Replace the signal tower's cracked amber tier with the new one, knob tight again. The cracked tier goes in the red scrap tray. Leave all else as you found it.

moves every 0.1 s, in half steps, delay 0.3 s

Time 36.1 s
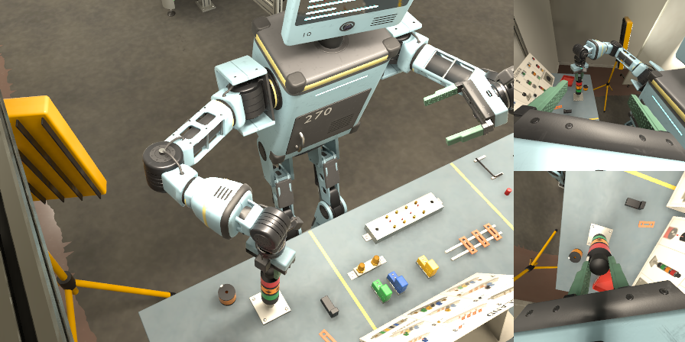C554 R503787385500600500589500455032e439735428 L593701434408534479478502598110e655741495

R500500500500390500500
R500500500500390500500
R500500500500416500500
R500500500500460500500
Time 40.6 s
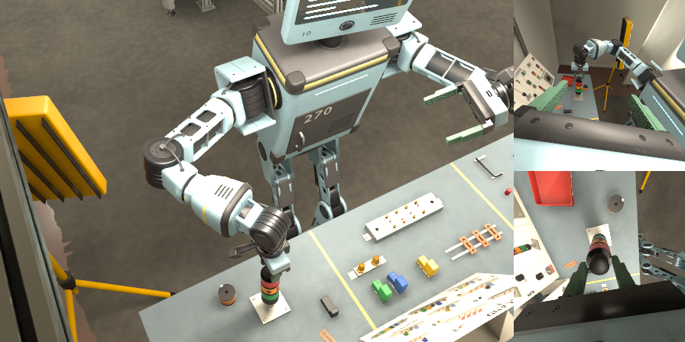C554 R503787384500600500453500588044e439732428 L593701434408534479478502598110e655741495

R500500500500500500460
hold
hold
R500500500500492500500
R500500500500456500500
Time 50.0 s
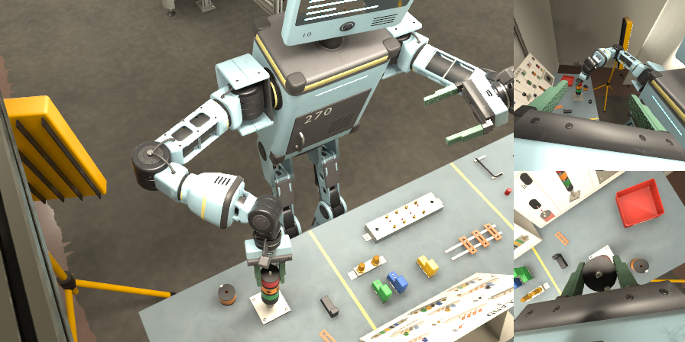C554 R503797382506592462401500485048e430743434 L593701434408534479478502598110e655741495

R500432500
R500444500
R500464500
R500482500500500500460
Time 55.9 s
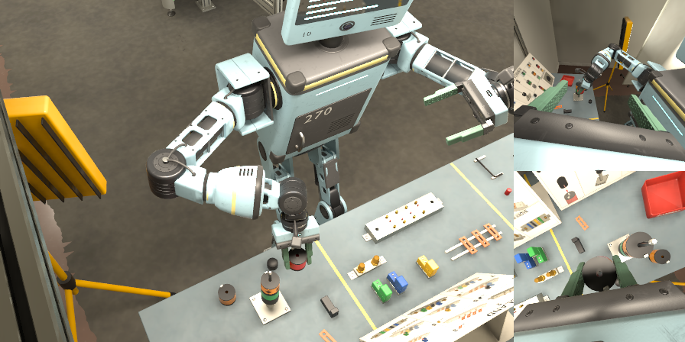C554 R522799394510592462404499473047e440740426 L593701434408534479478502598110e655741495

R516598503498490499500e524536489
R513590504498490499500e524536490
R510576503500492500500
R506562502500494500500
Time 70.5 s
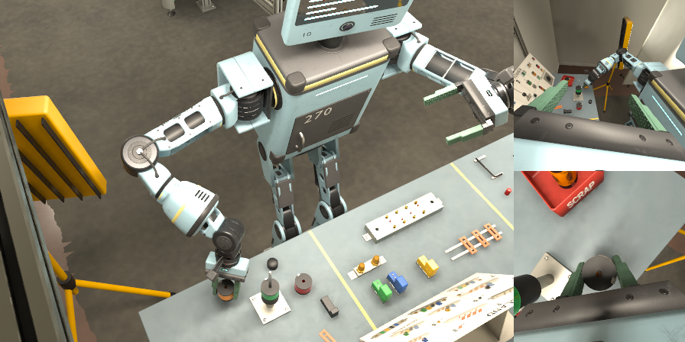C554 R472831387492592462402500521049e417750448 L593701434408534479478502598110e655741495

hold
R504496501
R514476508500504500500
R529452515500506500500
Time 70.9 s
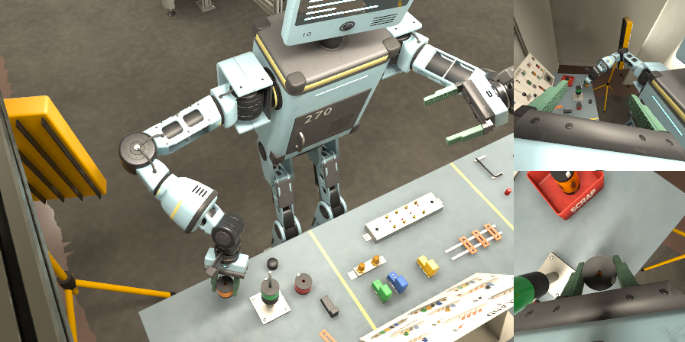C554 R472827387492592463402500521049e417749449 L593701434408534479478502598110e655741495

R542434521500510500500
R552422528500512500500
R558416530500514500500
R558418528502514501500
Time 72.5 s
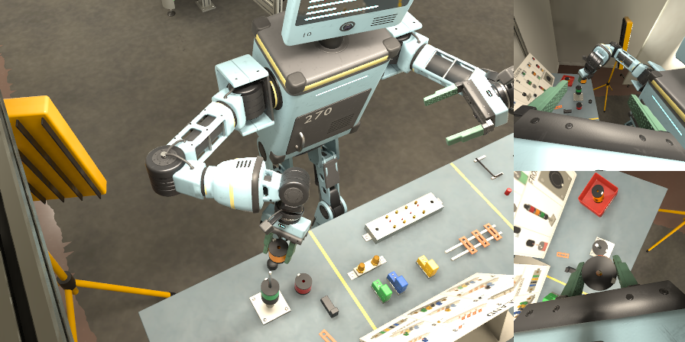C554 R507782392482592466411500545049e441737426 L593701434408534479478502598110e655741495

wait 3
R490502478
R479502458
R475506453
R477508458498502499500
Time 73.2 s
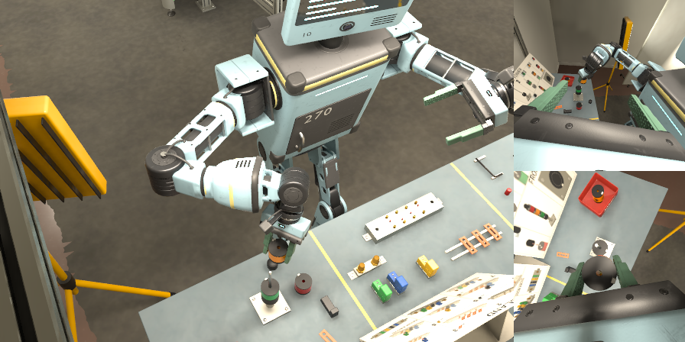C554 R507782392483592466411500545049e441737426 L593701434408534479478502598110e655741495

R487512475
R496516493
R500516500
R502516501
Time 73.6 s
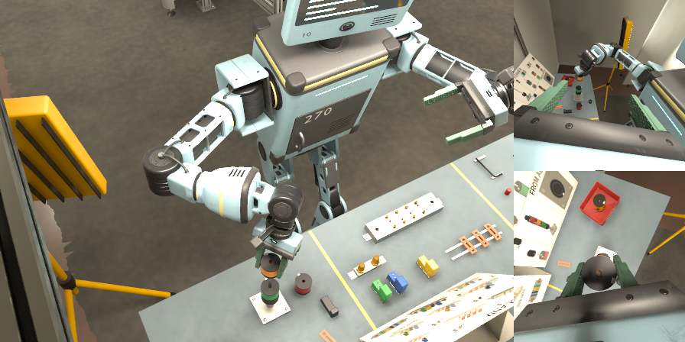C554 R502784382482592466411500546049e439738427 L593701434408534479478502598110e655741495

R500514500
R500512500
hold
R500502500
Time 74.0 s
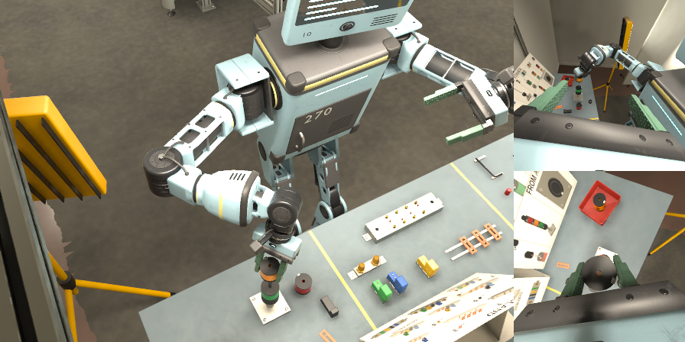C554 R502787382482592466411500546049e439739427 L593701434408534479478502598110e655741495

hold
hold
R500526500e500500500
R500550500
R500562500
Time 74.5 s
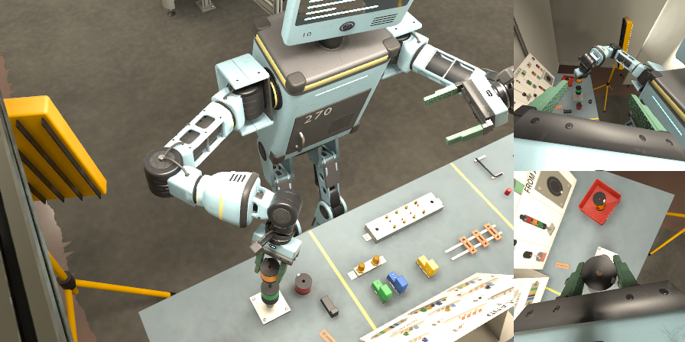C554 R502788382482592465411500546049e439740427 L593701434408534479478502598110e655741495

R500564500
R500556500
R500544500
R500530500
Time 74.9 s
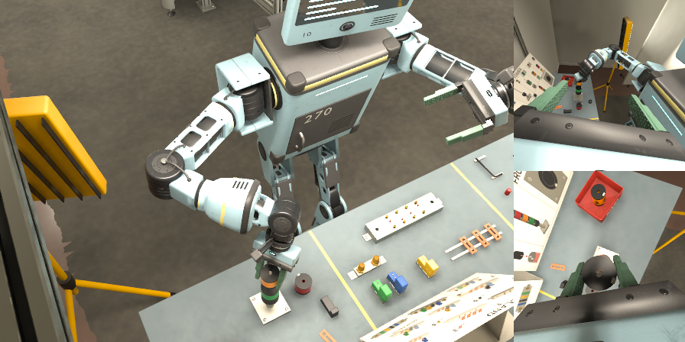C554 R502799382482592466411500546049e439742427 L593701434408534479478502598110e655741495

R500520500
R500510500
hold
hold
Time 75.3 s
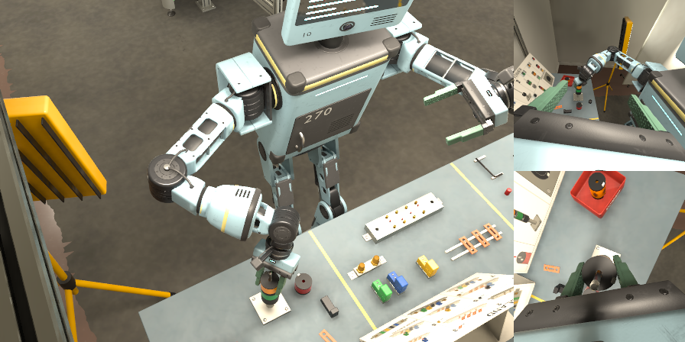C554 R502808382482592466411500546049e439745426 L593701434408534479478502598110e655741495

R500506500500500500517
hold
hold
hold
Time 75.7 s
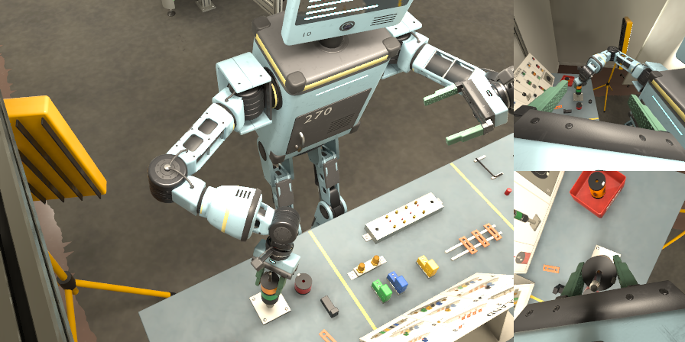C554 R502808382482592466411500546049e440746426 L593701434408534479478502598110e655741495

R502498507
R507496517
R515494527
R521494540
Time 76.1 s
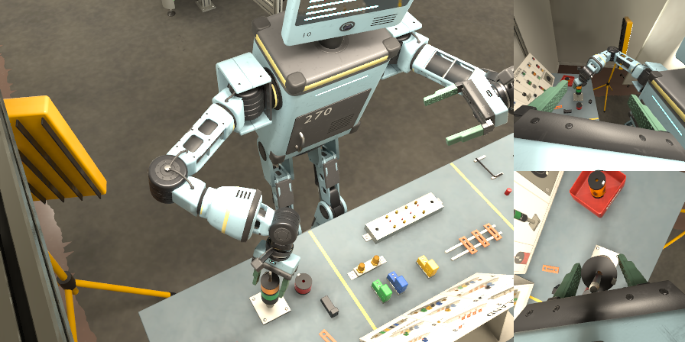C554 R502809382482592465411500546066e440746426 L593701434408534479478502598110e655741495

R530502547502488501505
R544518549504466499500e512500493
R553536545504450499500e515504492
R558550536502446499500
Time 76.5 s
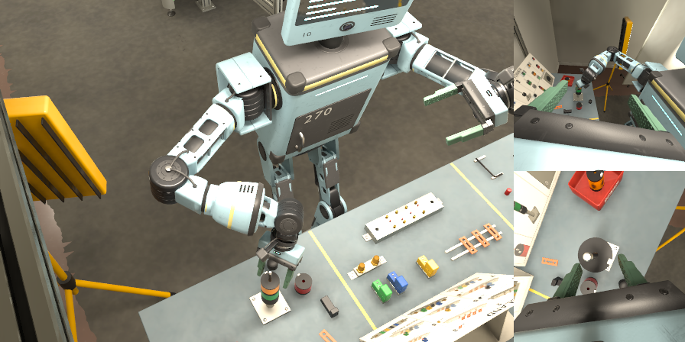C554 R506808389483592465411500545066e440746426 L593701434408534479478502598110e655741495

R555560527501448498503
R553562518498448499500
R544554513498454499500
R533540508498466499500
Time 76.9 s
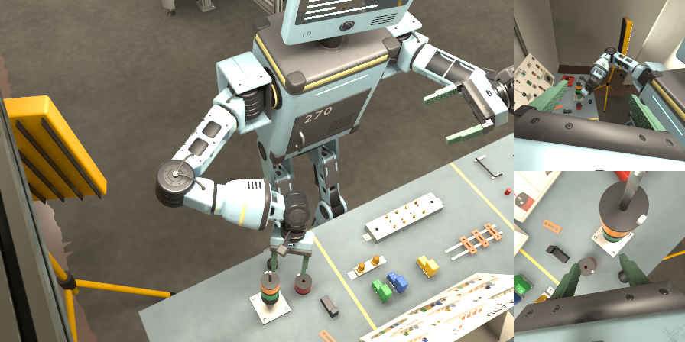C554 R517817398496593464400500510074e444747424 L593701434408534479478502598110e655741495

R520526504498480499500
R508512502499492498500
R502502501
R500500500500500500500
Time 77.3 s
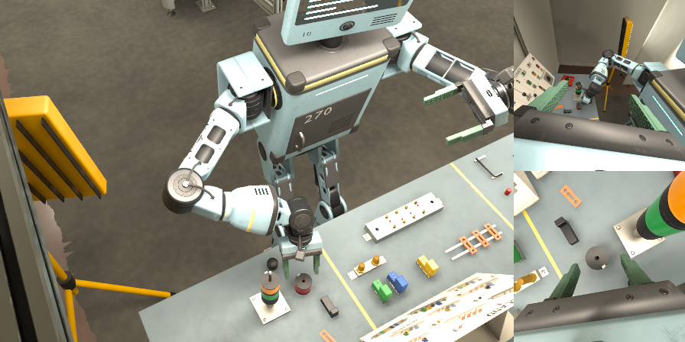C554 R526827401507593463402500479074e448753422 L593701434408534479478502598110e655741495

hold
hold
hold
R502518492e507500496
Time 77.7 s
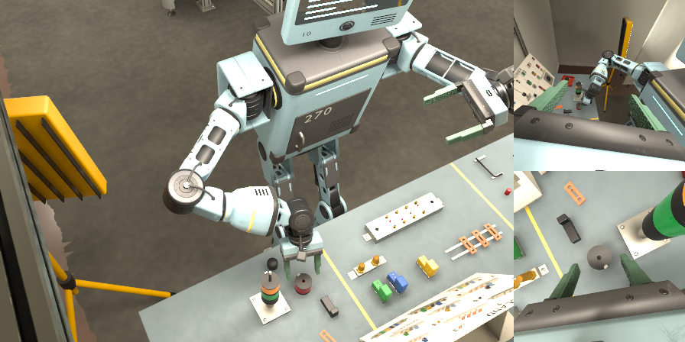C554 R527828401509592463403500477074e448753422 L593701434408534479478502598110e655741495

R505536485500500500496
R505542483
R505542483500500500497
R503536484
R502530488
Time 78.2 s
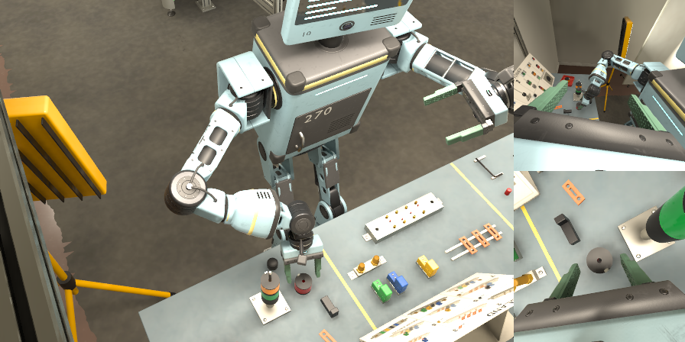C554 R527832399509592463403500478071e450754421 L593701434408534479478502598110e655741495

R502516494
hold
R500500500
R500500500500500500460
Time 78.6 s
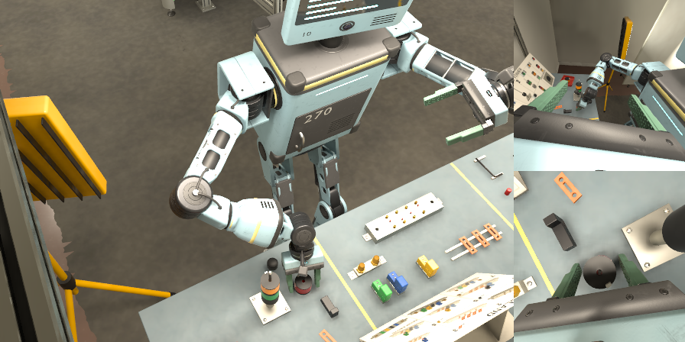C554 R528840396509592463403500478068e453758420 L593701434408534479478502598110e655741495

R500500500500500500460
R500500500500500500460
R500500500500500500460
R498500499500500500490
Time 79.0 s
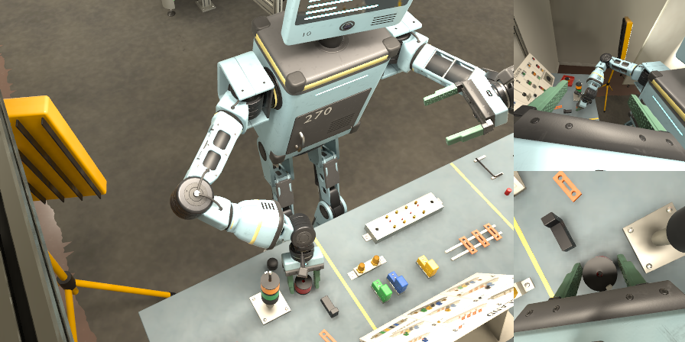C554 R528841396509592463403500477056e453758420 L593701434408534479478502598110e655741495

R498500499500500500490
R500500500500500500490
hold
hold
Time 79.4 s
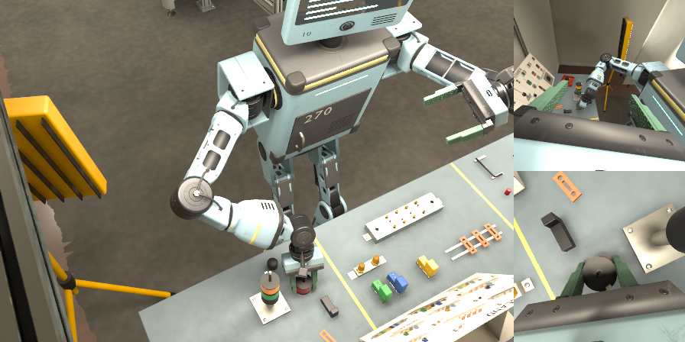C554 R528841396509592463403500477049e453758420 L593701434408534479478502598110e655741495

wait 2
R500470500
R500440500e487468500
R500434500
R500448500
R500470500
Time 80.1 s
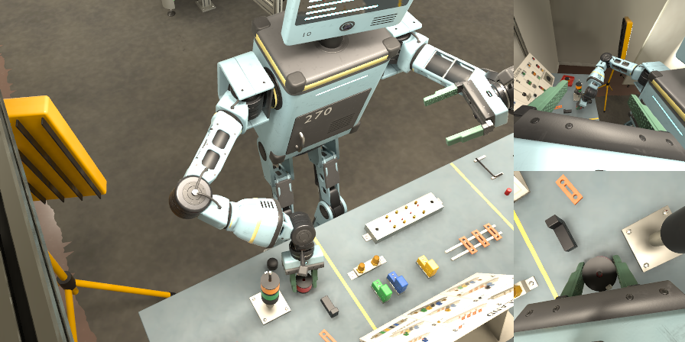C554 R528836396509592462403500478049e452757420 L593701434408534479478502598110e655741495

hold
hold
hold
R488478505500502500500
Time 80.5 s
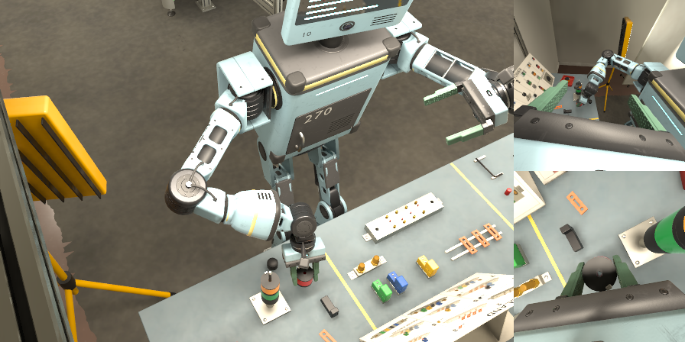C554 R528827396509592463403500477049e450752421 L593701434408534479478502598110e655741495

R476454510500504500500
R465434512500508500500
R457424512500510500500
R455418509500510500500e454466528
R455418505502510501500e453466530
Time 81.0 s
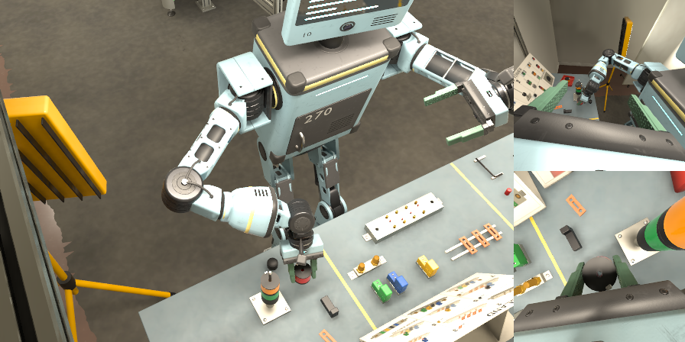C554 R526822397508592462402500479049e447750422 L593701434408534479478502598110e655741495

R455418497502510501500
R453418488500510500500
R455420482500510500500
R456424478500510500500
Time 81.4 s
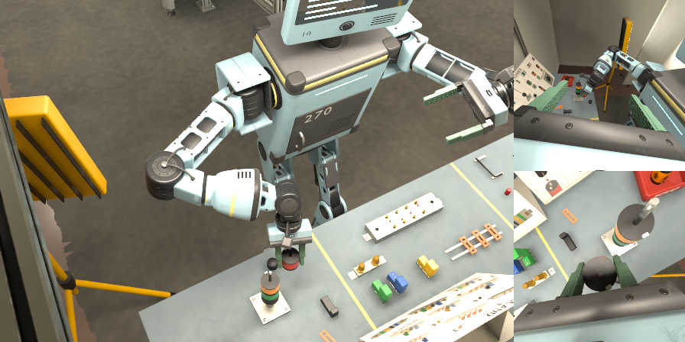C554 R516804399506592462401500486049e437744428 L593701434408534479478502598110e655741495

R465442479500508500500
R477462485
R490482493
R497494497
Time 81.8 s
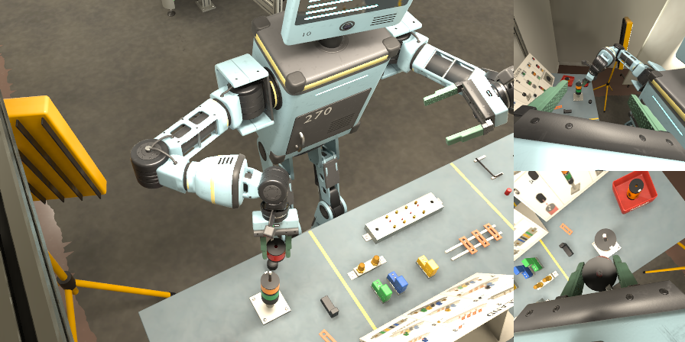C554 R506787396503592461400501494049e429740435 L593701434408534479478502598110e655741495

R499498498500502500500
hold
hold
hold
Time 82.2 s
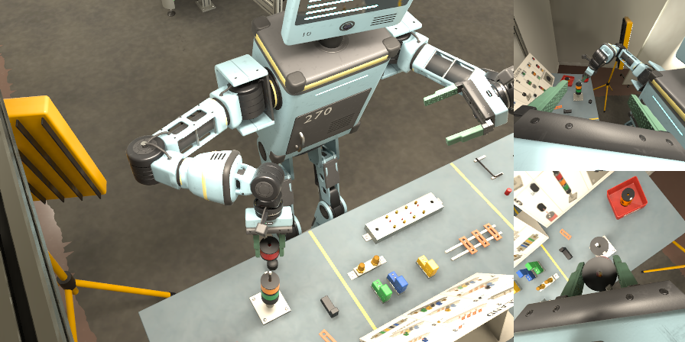C554 R503782394502592462400500495049e428739436 L593701434408534479478502598110e655741495

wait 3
R503502478499500502500
R503504455
R504506447
R502506451498502499500
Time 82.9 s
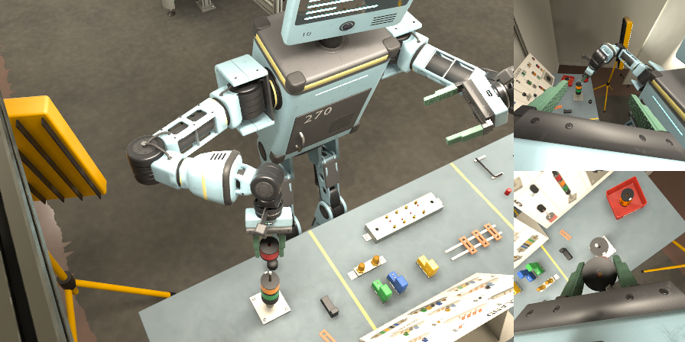C554 R502782393502592461400500496049e428739436 L593701434408534479478502598110e655741495

R500512471e511494493
R500516492
R500516500
R500516500
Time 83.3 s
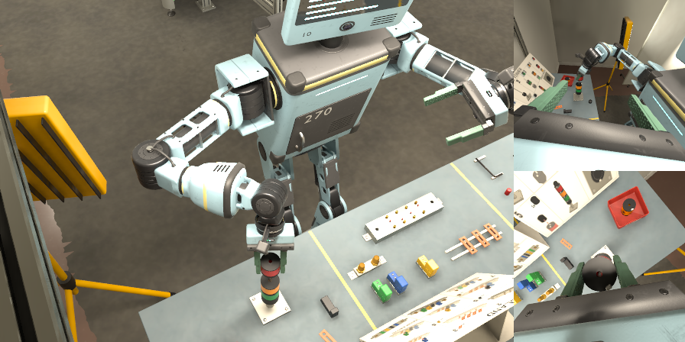C554 R503783382501592461400500497049e431739433 L593701434408534479478502598110e655741495

R500514500
R500512500
hold
R500502500
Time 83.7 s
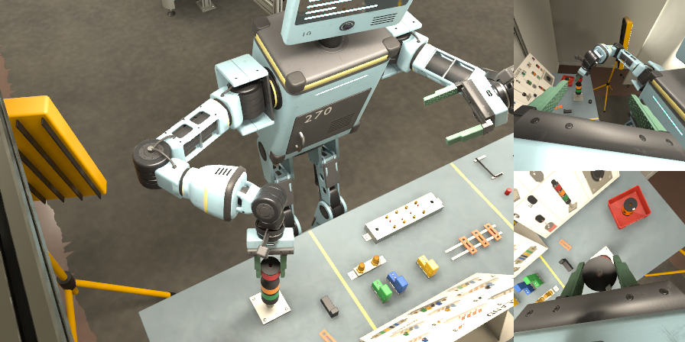C554 R503787382501592461400500497049e431739433 L593701434408534479478502598110e655741495

hold
hold
R500522500
R498540499
R498540499
